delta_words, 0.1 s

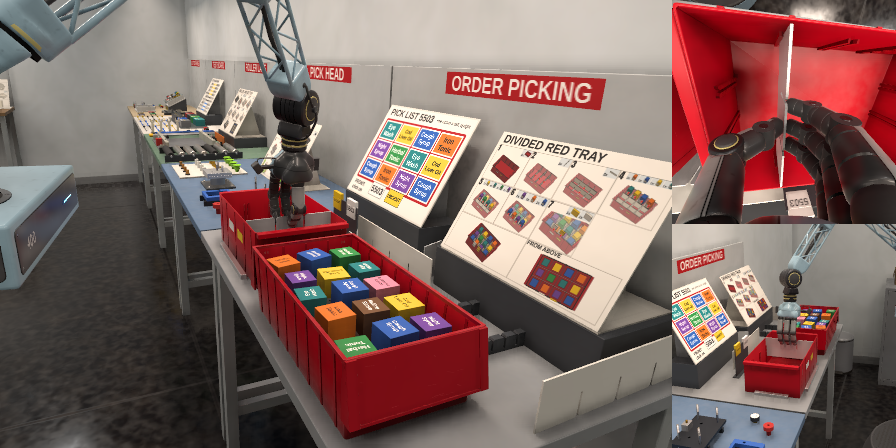R -105 370 1168, -6 99 13, -42 -14 90, 0, tips 0 -11 174, 30 9 177, 0 9 177, -30 9 177. Base. Camera 508, 1 31 95, 100 -2 0

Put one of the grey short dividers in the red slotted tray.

R right 1 down 30 near 1 tipaway 0t500520489i500489495m500489495r500489495
